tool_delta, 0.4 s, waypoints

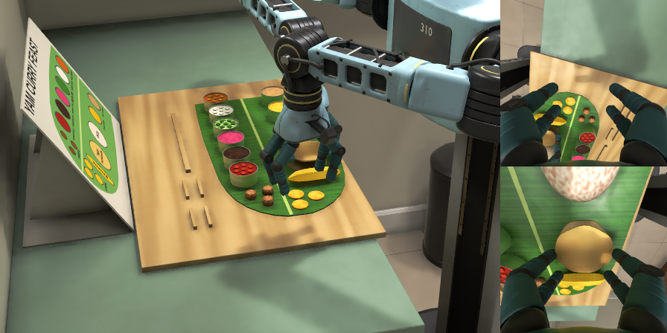R 86 792 1393, 5 97 -23, 98 0 19, 75, tips 19 -44 131, 19 47 131, -19 39 132, -19 -40 132. L 62 715 1172, 0 100 0, -90 -1 -44, 70, tips 18 43 129, 19 -43 129, -19 -43 129, -19 43 129. Base. Camera 843, -2 51 86, 100 3 0

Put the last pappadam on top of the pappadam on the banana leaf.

R503500513500500501497i500500500m500501500r500499500 L500500500500500500499t500500500i500500500m500500500r500500500 B501501500
